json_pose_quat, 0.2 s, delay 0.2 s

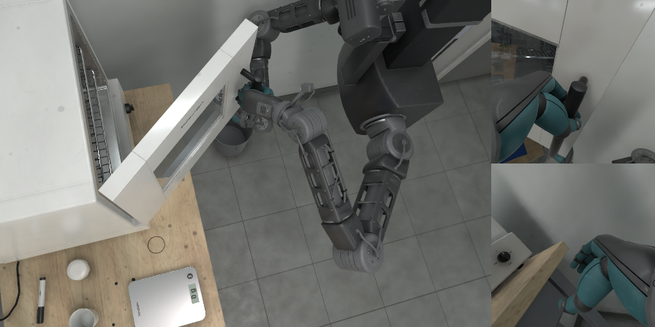R 537 -48 867, 94 17 -29, 20 -98 9, 56, tips 15 11 124, 20 82 125, 4 82 125, -12 83 122. L 416 46 1284, -10 -75 -66, -99 13 0, 0, tips 16 -38 123, 19 -49 123, 5 -55 125, -12 -61 121. Base. Camera 608 504 2235, -14 -25 -96, -98 15 10
{"right": {"position": [0.537, -0.048, 0.867], "rotation": [0.025, -0.797, -0.107, -0.594], "gripper": 0.056, "thumb": [0.015, 0.011, 0.124], "index": [0.020, 0.082, 0.125], "middle": [0.004, 0.082, 0.125], "ring": [-0.012, 0.083, 0.122]}, "left": {"position": [0.416, 0.046, 1.284], "rotation": [0.312, 0.600, -0.685, 0.273], "gripper": 0.000, "thumb": [0.016, -0.038, 0.123], "index": [0.019, -0.049, 0.123], "middle": [0.005, -0.055, 0.125], "ring": [-0.012, -0.061, 0.121]}, "base": [0.000, 0.000, 0.000]}

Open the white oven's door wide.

{"right": {"position": [0.538, -0.047, 0.867], "rotation": [0.024, -0.796, -0.107, -0.595], "thumb": [0.015, 0.012, 0.124], "middle": [0.004, 0.083, 0.125]}, "left": {"position": [0.366, 0.133, 1.287], "rotation": [0.339, 0.535, -0.735, 0.241], "thumb": [0.017, -0.062, 0.113], "index": [0.020, -0.042, 0.120], "middle": [0.005, -0.045, 0.119], "ring": [-0.012, -0.057, 0.120]}}
